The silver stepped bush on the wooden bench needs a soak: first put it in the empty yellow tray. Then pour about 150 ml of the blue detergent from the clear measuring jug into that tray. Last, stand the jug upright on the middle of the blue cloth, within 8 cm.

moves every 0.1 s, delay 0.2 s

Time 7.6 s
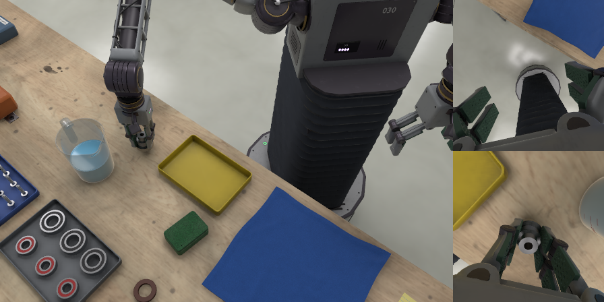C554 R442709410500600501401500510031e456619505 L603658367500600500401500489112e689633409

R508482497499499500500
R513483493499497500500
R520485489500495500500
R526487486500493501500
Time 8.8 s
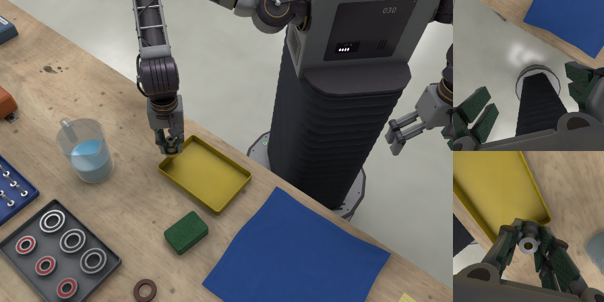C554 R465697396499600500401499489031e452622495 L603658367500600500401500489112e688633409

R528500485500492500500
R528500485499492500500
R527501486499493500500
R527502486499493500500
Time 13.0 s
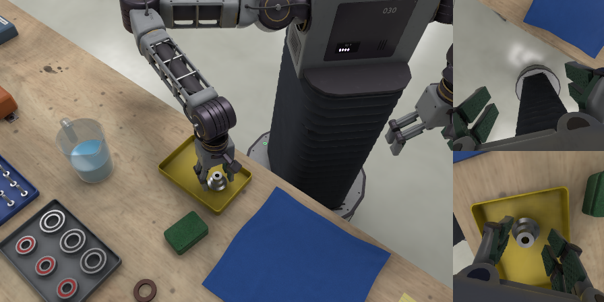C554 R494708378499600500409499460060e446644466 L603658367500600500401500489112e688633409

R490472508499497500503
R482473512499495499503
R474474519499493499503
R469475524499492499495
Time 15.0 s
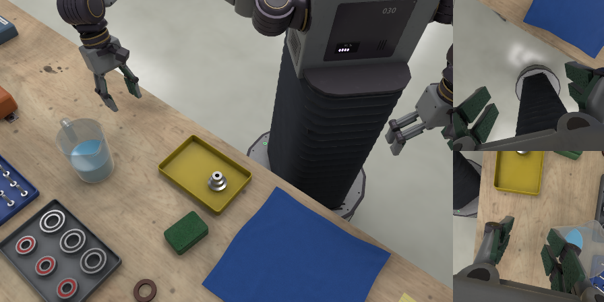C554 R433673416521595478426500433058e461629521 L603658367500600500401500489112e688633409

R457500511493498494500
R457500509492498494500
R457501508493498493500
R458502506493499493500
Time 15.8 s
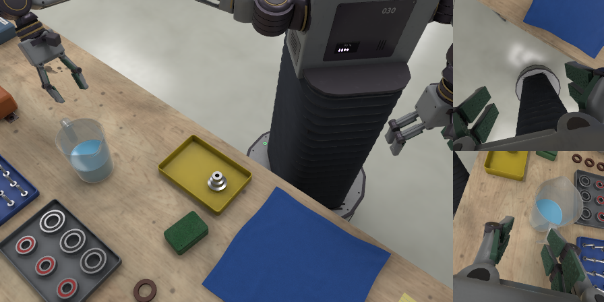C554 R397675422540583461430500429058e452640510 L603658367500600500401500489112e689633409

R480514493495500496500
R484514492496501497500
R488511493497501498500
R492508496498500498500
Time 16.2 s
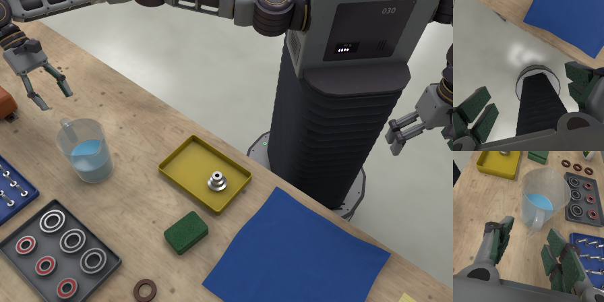C554 R387681419547576454430500429058e448644498 L603658367500600500401500489112e689633409

R496504498498500499500
R498502499
hold
hold
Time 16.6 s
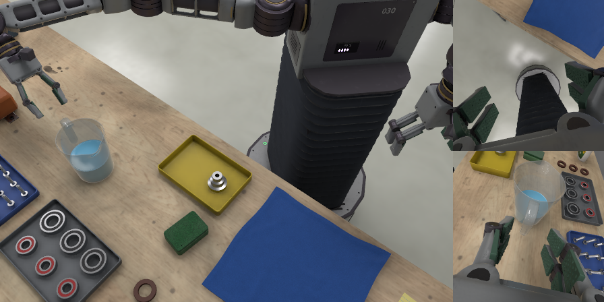C554 R384685417549573452430500429058e446647491 L603658367500600500401500489112e689633409

hold
R502500500
R503502500499500499503
R505504499498500498500
R507507498498500498495
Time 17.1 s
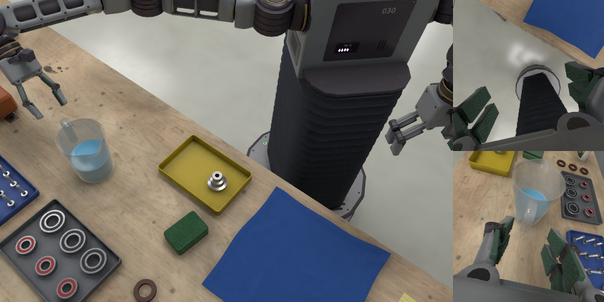C554 R384685416548573452429500429058e446647490 L603658367500600500401500489112e689633409

R509510496498500498500
R511512495498500497500
R510513495497501497500
R510513496497500498496
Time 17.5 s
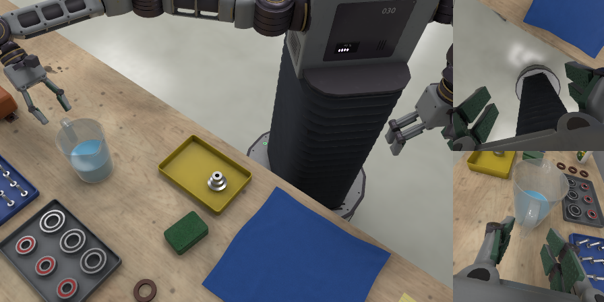C554 R386690415551570450429500429056e446649492 L603658367500600500401500489112e689633409

R509512496498500499500
R509511495498500499497
R508511495498500498500
R508512494
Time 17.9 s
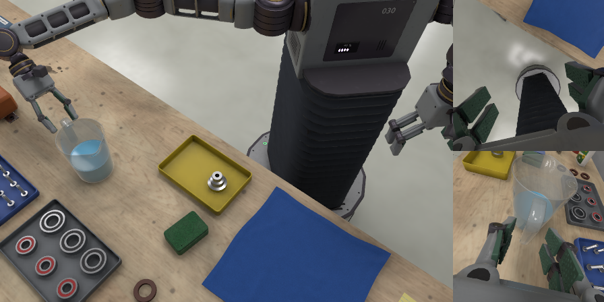C554 R390696412553567447429500429049e447651494 L603658367500600500401500489112e689633409

R508511494499500499497
R507508494499500499496
R505505497
R503502499
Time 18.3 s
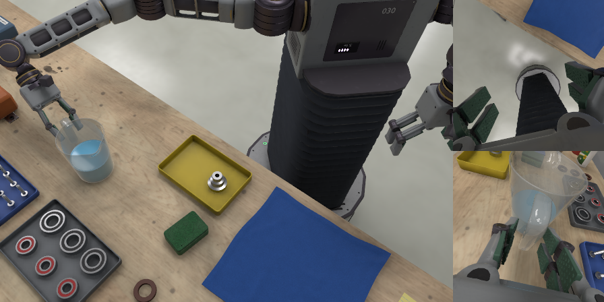C554 R393701409554564446429500429044e447652494 L603658367500600500401500489112e689633409

R502500501
hold
hold
hold
R502498502500500500488
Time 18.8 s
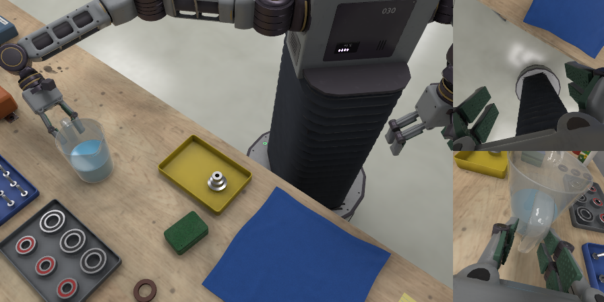C554 R394703408554564446429500429044e447653494 L603658367500600500401500489112e689633409

R502498502500500500478
hold
hold
hold
R501498501500500500490
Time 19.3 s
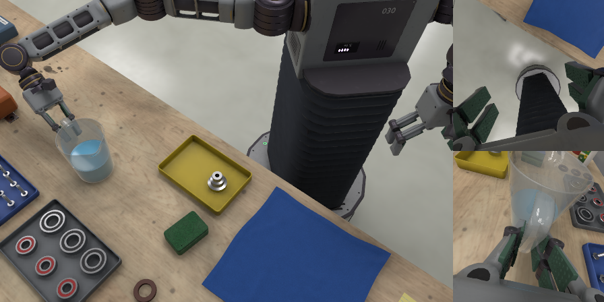C554 R394703408554564446429500429022e447653495 L603658367500600500401500489112e689633409

R501498501500500500490
R501498501500500500490
hold
hold
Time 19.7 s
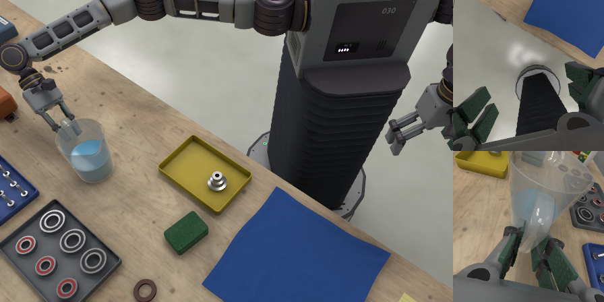C554 R394703408555564446429501429022e447653495 L603658367500600500401500489112e689633409

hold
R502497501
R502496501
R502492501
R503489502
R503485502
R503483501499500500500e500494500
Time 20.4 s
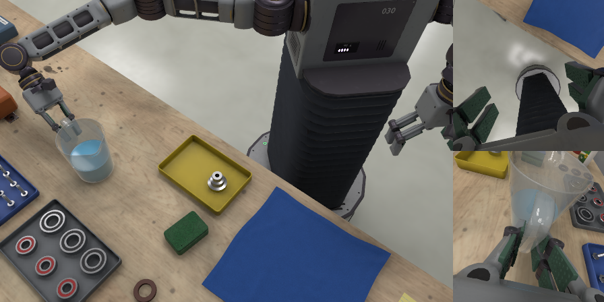C554 R394702408554565446429501429022e447653495 L603658367500600500401500489112e689633409

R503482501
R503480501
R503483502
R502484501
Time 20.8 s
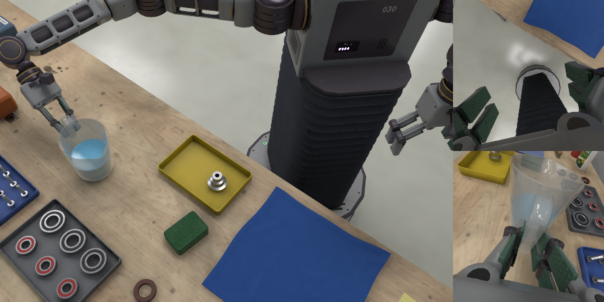C554 R395697408554565446429500429022e447650497 L603658367500600500401500489112e689632409

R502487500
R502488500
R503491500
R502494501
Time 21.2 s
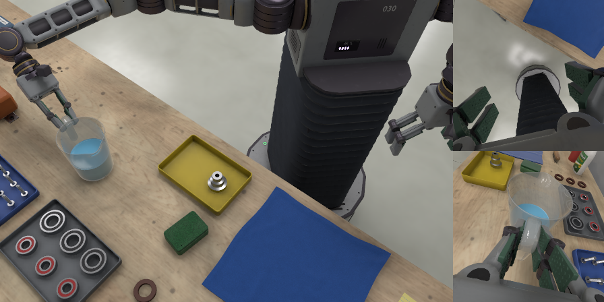C554 R395691408554564446429500429024e447649497 L603658367500600500401500489112e689633409

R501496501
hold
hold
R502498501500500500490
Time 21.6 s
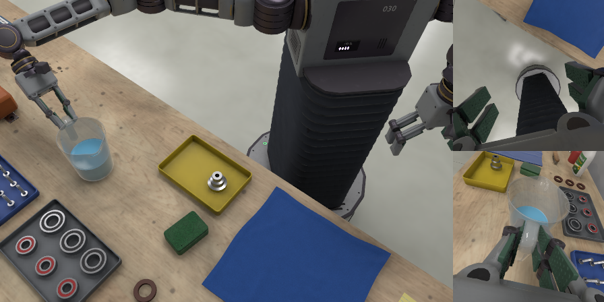C554 R395689408554564446429500429024e447649497 L603658367500600500401500489112e689633409

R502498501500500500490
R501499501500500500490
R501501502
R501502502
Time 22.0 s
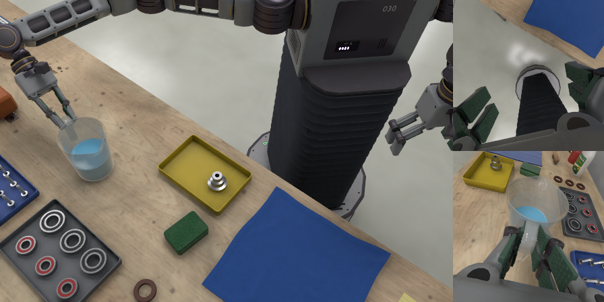C554 R395689408554564446429500429022e447649497 L603658367500600500401500489112e689633409

R500503502500500501516
R499505502
R499505501
R498506502
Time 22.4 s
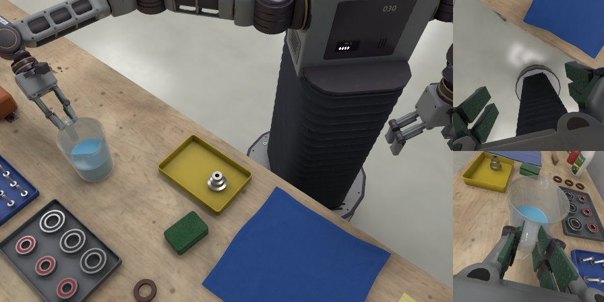C554 R395690409555563445429500430034e447650497 L603658367500600500401500489112e689633409

R498507503
R499509503
R500511502
R501512501
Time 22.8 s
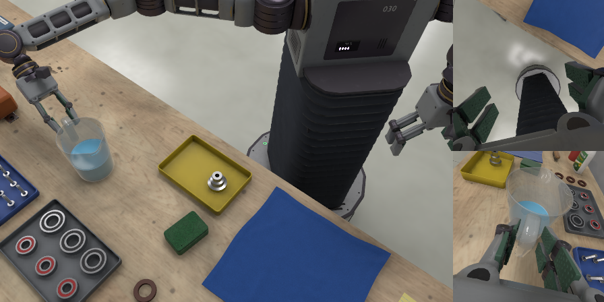C554 R394694409554564446429500429038e447650496 L603658367500600500401500489112e689633409

R501511500
R501509501
R501508501
R501506501
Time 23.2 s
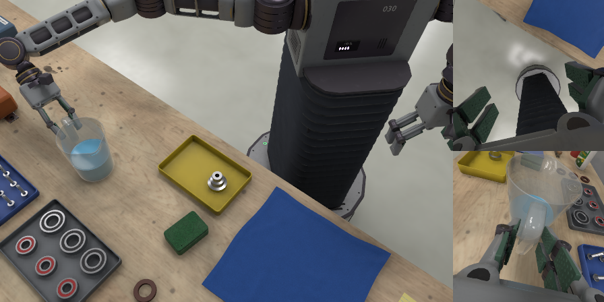C554 R393699409554564446429500429038e447651495 L603658367500600500401500489112e689633409

R501504501
hold
hold
hold
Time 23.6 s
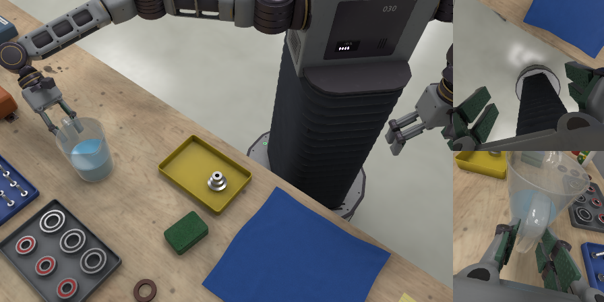C554 R393702409554564446429500429038e447652495 L603658367500600500401500489112e689633409

R503498502500502500500
R505498503500503500462
R504498503500503500500
hold
R501498501
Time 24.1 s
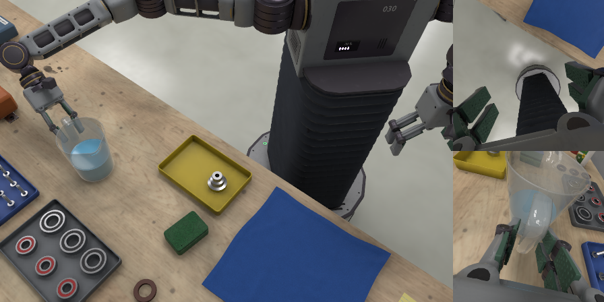C554 R394702409553564445428500431035e447652497 L603658367500600500401500489112e689633409

hold
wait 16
R501497501
R501495501
R501493501
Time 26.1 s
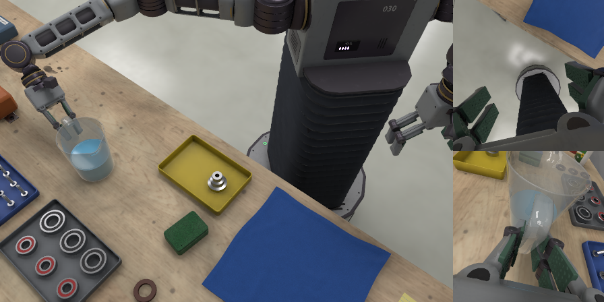C554 R394702409553564444427500432022e448652498 L603658367500600500401500489112e689633409

R502492502
R502491502
R501491503
R501491502
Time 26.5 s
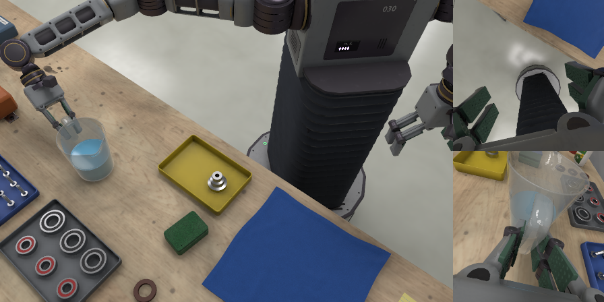C554 R394701409552564444427500432022e448652498 L603658367500600500401500489112e689633409

hold
R501495501
hold
R501497502
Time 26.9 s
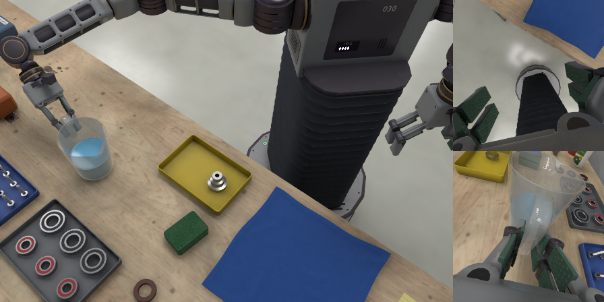C554 R395699409552564444427500432022e448651499 L603658367500600500401500489112e689633409

hold
hold
hold
R501499501
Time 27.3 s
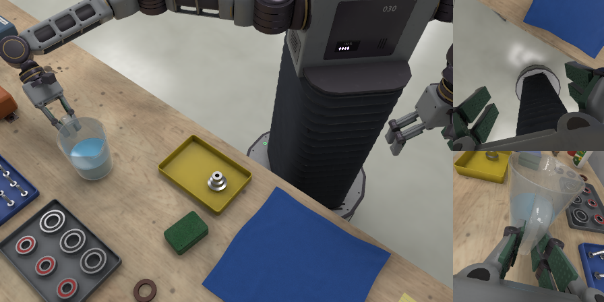C554 R395699409552564444427500432022e448651499 L603658367500600500401500489112e689633409

R501501501
R501504501
R501505500
R501504499
R501503500
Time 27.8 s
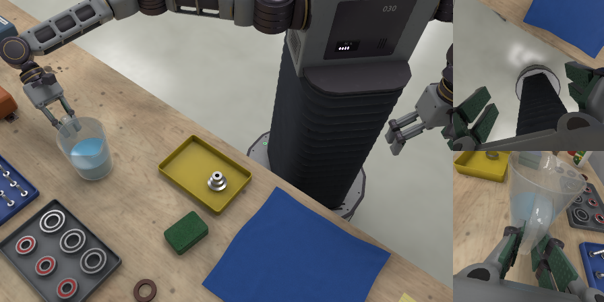C554 R394699410552564444427500432022e448651499 L603658367500600500401500489112e689633409

R502501500500500501500
R502499501
hold
hold
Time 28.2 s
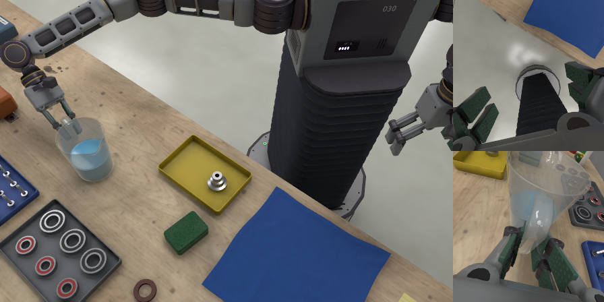C554 R394702409552564444427500432022e448652498 L603658367500600500401500489112e689633409

hold
R501498501
hold
hold
R501498501500500500518
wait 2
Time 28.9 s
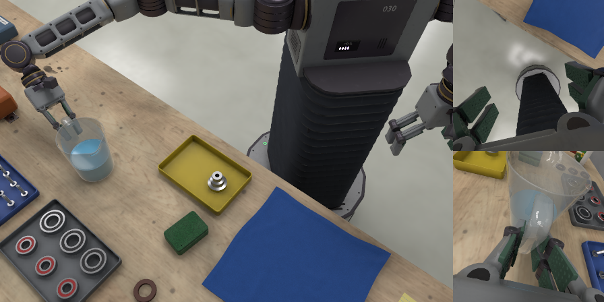C554 R394702409552564444427500432022e448652498 L603658367500600500401500489112e689633409

hold
R500497502
R499496504
R497493506
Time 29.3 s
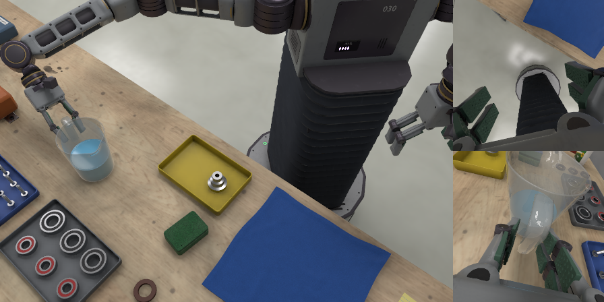C554 R394702409552564444427500432040e448652498 L603658367500600500401500489112e689633409

R495490508
R493488510
R492487512
R493486511
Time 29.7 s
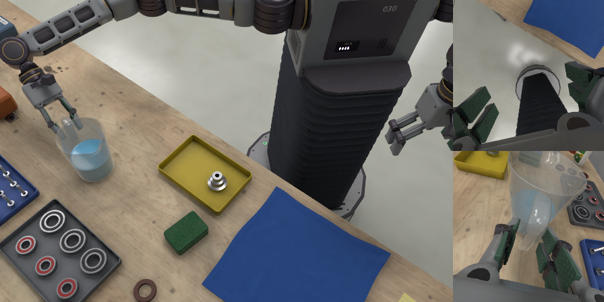C554 R393700411552564444427500432040e447652498 L603658367500600500401500489112e689633409

R494488510
R496491507
hold
hold
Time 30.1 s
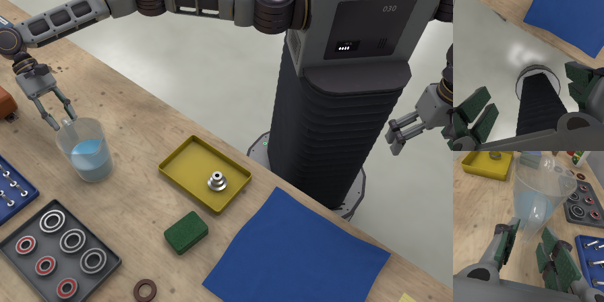C554 R389696415552564444427500432040e447651497 L603658367500600500401500489112e689633409

hold
R501497502 L501497502
R501492502e499493496 L501493502e497494499
R501486502e499486496 L501486501e497487499
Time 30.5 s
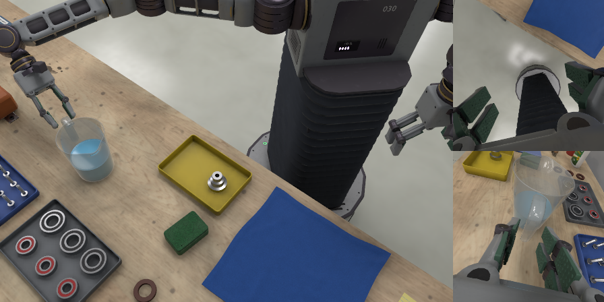C554 R388695416552564444427500432040e447651496 L603658367500600500401500489112e689633409

R501479501e499480496 L501479501e497480499
R501474501e499479496 L501475502e497478499
R501470501e499477496 L501471502e496475499
R502471501e499477496 L501472501e496475499
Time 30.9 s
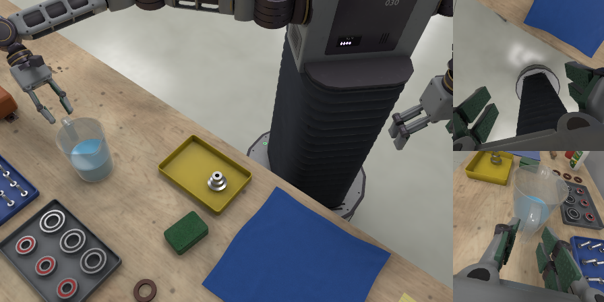C554 R388689416552564444427500432040e447646497 L603652367500600500401500489112e689628409

R502474501e499477496 L501475501e497476499
R501475501e499477496 L501476501e497477499
R501475501e499477495 L501476501e497477499
R501476501e499478496 L501476502e497477499
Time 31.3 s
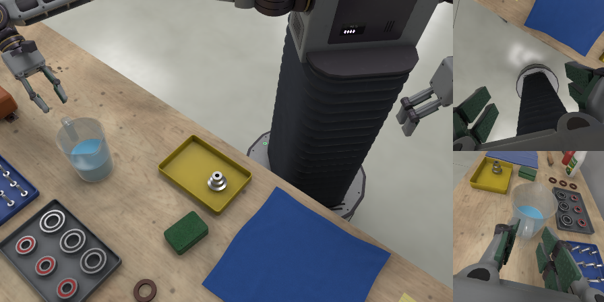C554 R388678416552564444427500432040e447636497 L603641367500600500401500489112e689618409

R502477501e499478496 L501477502e498478499
R501476502e499478496 L502476502e498477499
R501473502e499476496 L502474501e497476499
R501475501e499477495 L501476501e497477499
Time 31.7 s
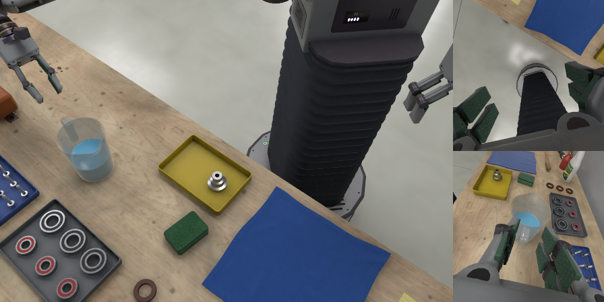C554 R388668416552564444427500432040e447626497 L603631367500600500401500489112e689608409

R502475501e499477495 L501476501e496477499
R502478501e499480496 L501478502e497479499
R501482502e499481496 L501482502e498481499
R501487501e499484495 L501488502e499485499
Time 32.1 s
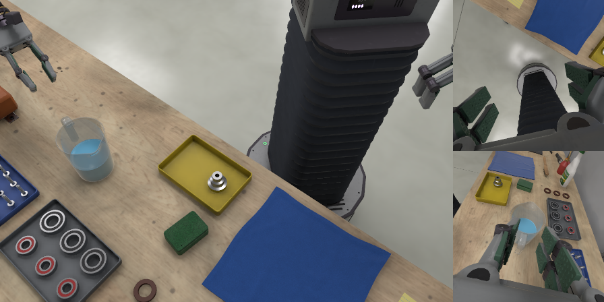C554 R388658416552564444427500432040e447616497 L603621367500600500401500489112e689598409

hold
R502497501
L501499501
hold
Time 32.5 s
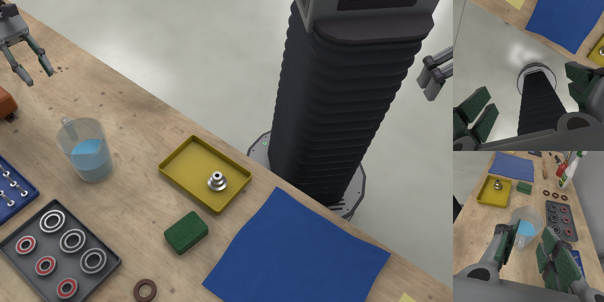C554 R388655416552564444427500432040e447610496 L603618367500600500401500489112e689592409

hold
hold
hold
hold
R501497501501500500500
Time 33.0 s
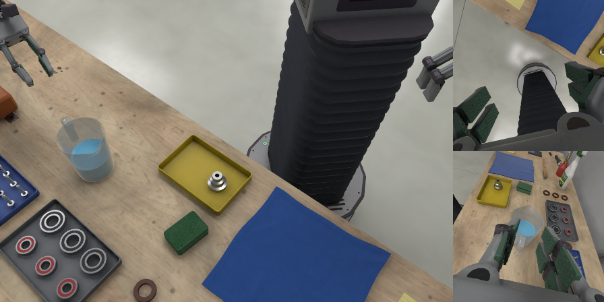C554 R388655416552564444427500432040e447610497 L603618367500600500401500489112e689592409

R501497500
R502496500502500501500
R502496500502500501500
R501495500503500501500
R501495500503500501500
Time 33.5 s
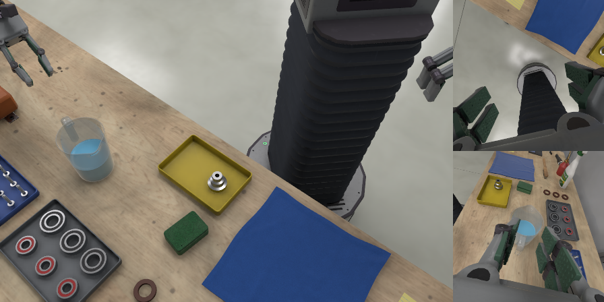C554 R388655415552565445427501432040e447610496 L603618367500600500401500489112e689592409

R502495500503500501500
R502495499504500501500
R502495498504501501500
R502495498505501501500
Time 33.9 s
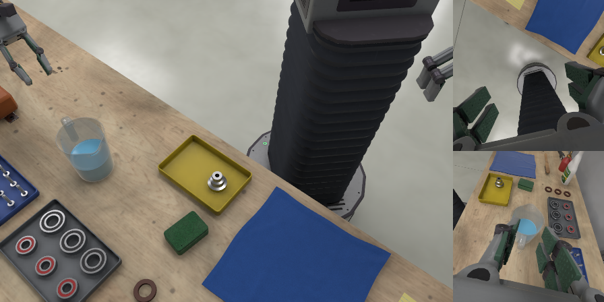C554 R388653415551568448427503432040e447609495 L603618367500600500401500489112e689592409

R501495499505500501500
R502494498506500502500
R502494497506501502500
R502494497506501502500
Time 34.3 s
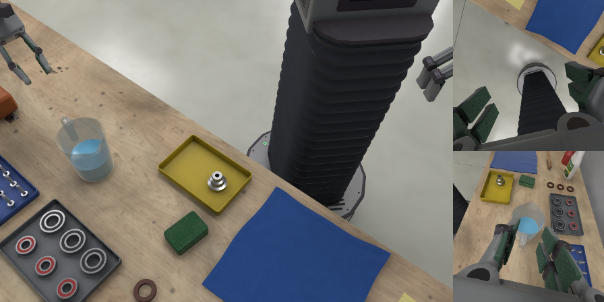C554 R388652414550573453426507433040e447607493 L603618367500600500401500489112e689592409

R502494497506501502500
R502494497507501502500
R502494496508501502500
R501494496508502503500
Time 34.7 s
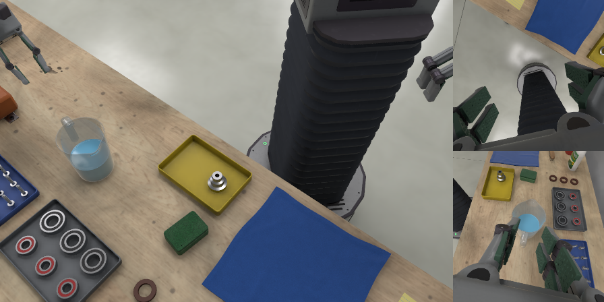C554 R388650412547578459425511435040e446605492 L603618367500600500401500489112e689592409

R502494496508502503500e499493488
R502494495508502503500
R502494495508502503500
R502495495508503504500
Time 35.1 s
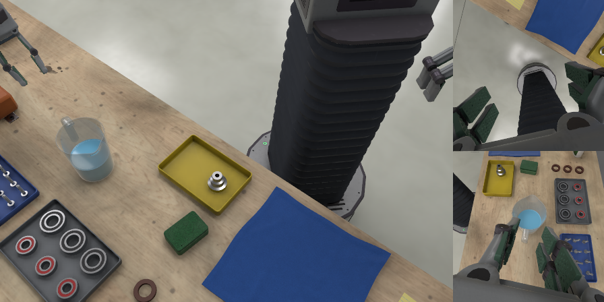C554 R389649410543584467423516438040e446603488 L603618367500600500401500489112e689592409

R502495495508503504500
R502495494509503504500e499495485
R502496493509503505500
R502496493509504505500
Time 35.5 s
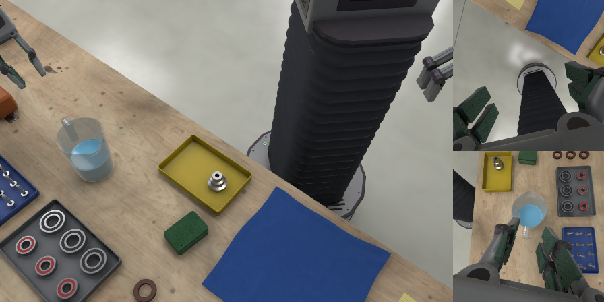C554 R389647407538589476420519443040e446601485 L603618367500600500401500489112e689592409

R502497494509504505500
R502496494509504505500e500499484
R502496493509505506500
R502498493509505506500
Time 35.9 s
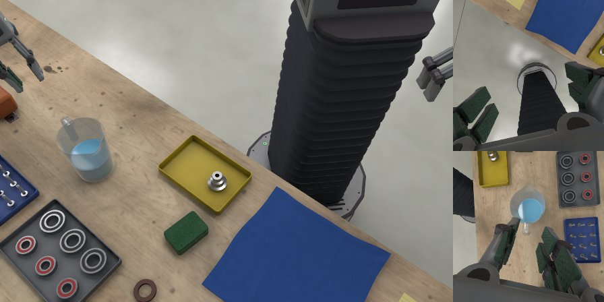C554 R389647404532594485416521449040e446600480 L603618367500600500401500489112e689592409

R502498493508505506500e501501484
R502498493508506507500
R502498493509507508500
R502496492508507508500e500502483
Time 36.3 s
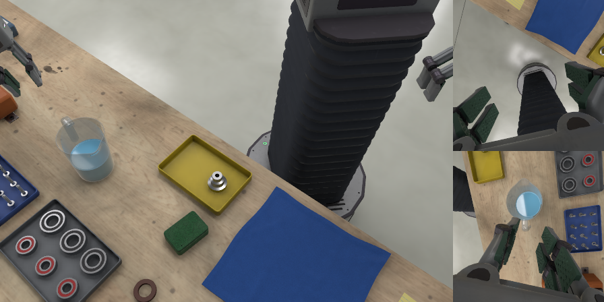C554 R389646400524597496412520458040e446599476 L603618367500600500401500489112e689592409

R501499494507506507500
R501501495507507507500
R501500494507508508500e500506485
R501501495507508509500
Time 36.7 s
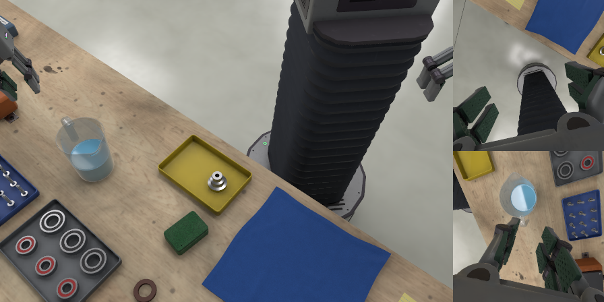C554 R389646397513599507406514469040e446599471 L603618367500600500401500489112e689593409

R500501495506508509500
R501503496506508509500e501511485
R500502497506509509500
R500502498506510510500e501511486
